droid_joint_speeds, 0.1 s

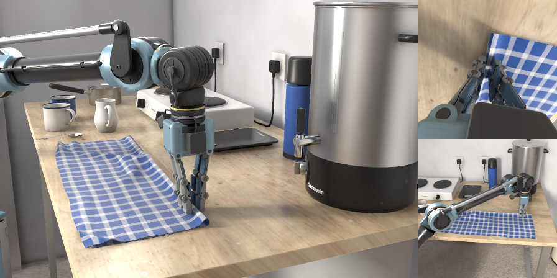R joints 9 53 83 1 88 35, 1190 -148 910, 3 0 -100, -70 -71 -2, 14. Camera 1556 -954 1273, -36 89 -26, 93 38 0

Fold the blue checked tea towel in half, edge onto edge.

[-0.03, 0.04, -0.04, -0.04, 0.00, 0.12, 1.00]
